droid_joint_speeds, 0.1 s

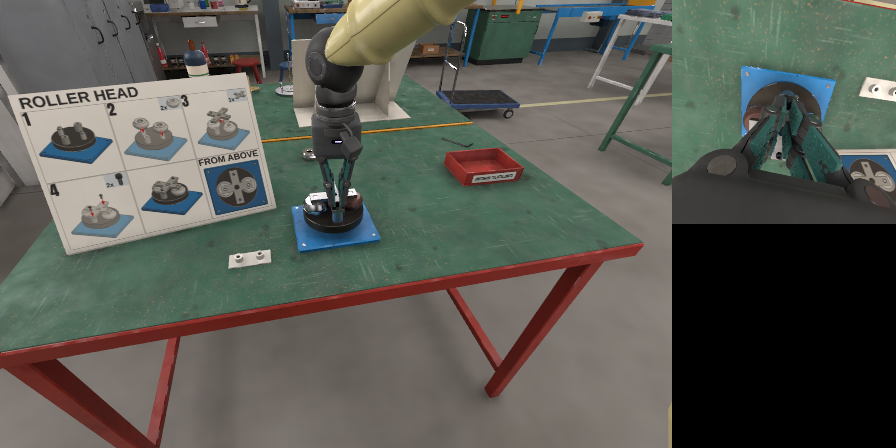R joints 155 15 30 112 -31 -57 46, 636 -86 925, 0 -1 -100, 8 100 -1, 8. Torso joints 405. Camera 135 -13 1264, 76 -11 -64, -14 -99 0

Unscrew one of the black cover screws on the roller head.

[-0.28, 0.36, 0.49, 0.04, -0.59, -0.28, -1.65, 1.00, -0.002]
